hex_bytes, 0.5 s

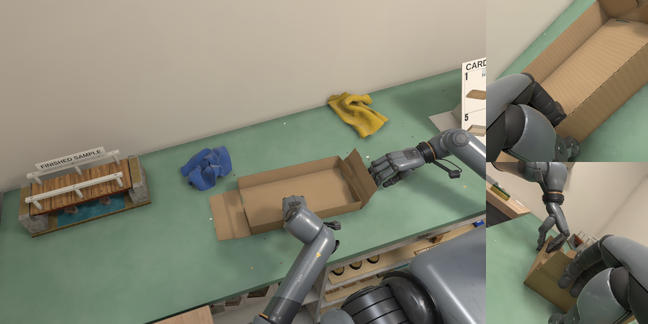R 353 972 692, -53 84 -12, -82 -55 -18, 30, tips 17 24 124, 26 70 125, 6 70 125, -15 71 121. L 93 1006 592, 0 100 6, 8 6 -99, 0, tips 17 -39 123, 24 -51 125, 6 -50 122, -13 -47 120. Camera 1027, -5 77 63, 100 7 0

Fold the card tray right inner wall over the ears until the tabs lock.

8019117F8800800800AF3800800800800800800800800800800800800800800800800800800FFF800800800800800800800800800800800800
